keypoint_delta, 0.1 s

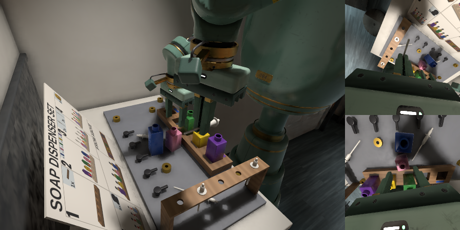R 24 355 532, 0 100 0, -62 0 79, 56. L 64 212 294, 0 100 -1, -75 1 66, 3. Base. Camera 493, 2 54 84, 100 -4 0

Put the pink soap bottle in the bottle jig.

R500517500499500499499500499 L500500500504499498497500504 B500500500
